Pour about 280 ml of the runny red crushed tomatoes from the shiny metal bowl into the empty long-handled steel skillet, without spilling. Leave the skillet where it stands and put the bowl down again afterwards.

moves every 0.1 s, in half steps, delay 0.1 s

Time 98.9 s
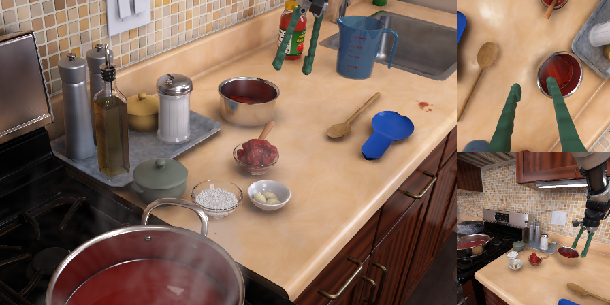C532 R541629555482598497403482483055e598522490

R540454469501490494500
R543458465499492494512
R544460460499492494500
R545462456501492494510
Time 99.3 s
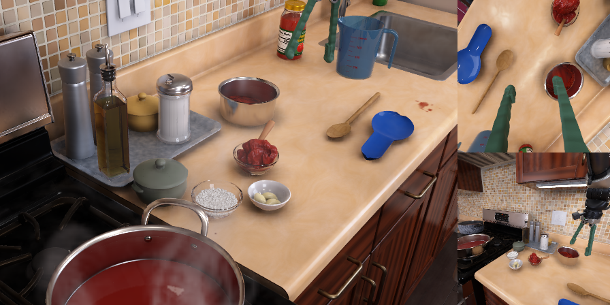C532 R550619548486599497404486477078e602513483

R545462456501494496500
R545464456499494496507
R542468461499494496500
R533472466499496496500
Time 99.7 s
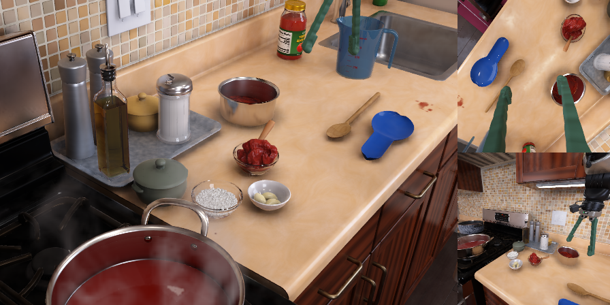C532 R559612539489599497405489472094e609503474

R523478476498496498500
R515486485
R510494492
R505498497500500498500
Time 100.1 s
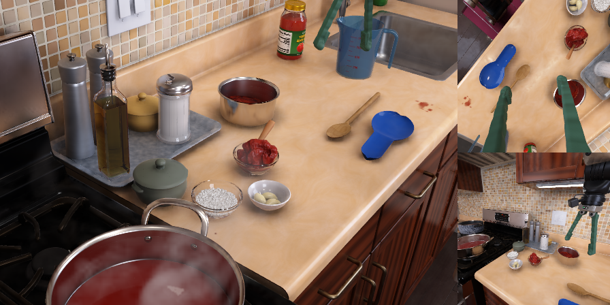C532 R563608534491599496405490470094e613499469

hold
R502498498
hold
hold
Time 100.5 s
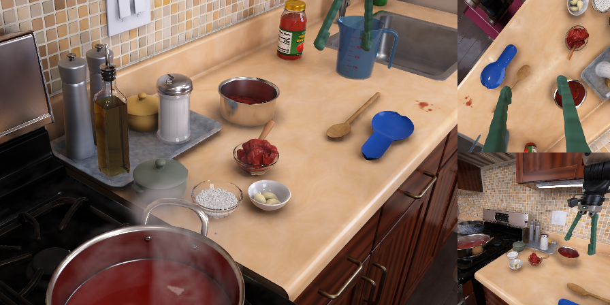C532 R563608534492600497405491470094e612498468

hold
hold
hold
hold
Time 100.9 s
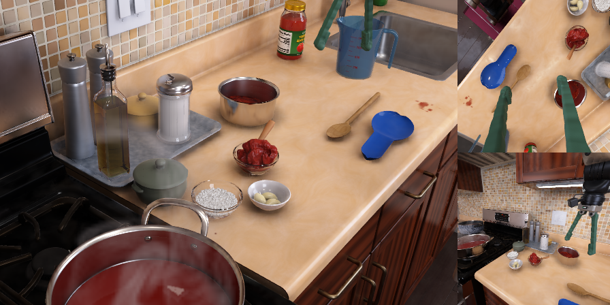C532 R563608534492600497405491470094e612498468

hold
hold
hold
hold
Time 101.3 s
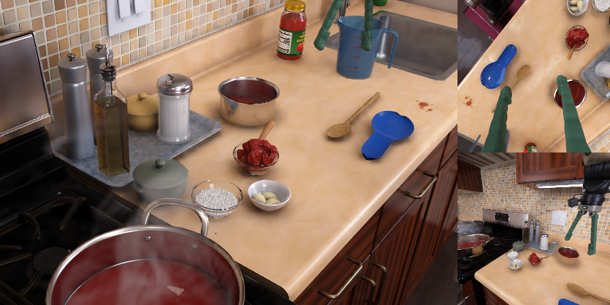C532 R563608534492600497405491470094e612498468

hold
hold
hold
hold
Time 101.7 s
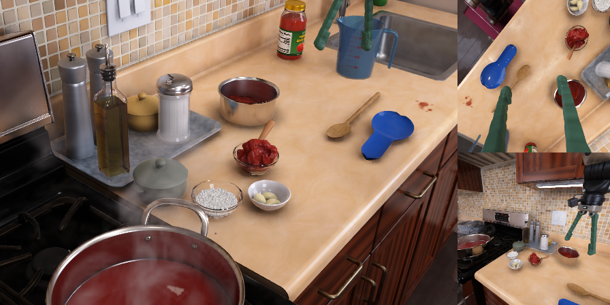C532 R563608534492600497405491470094e612498468

done
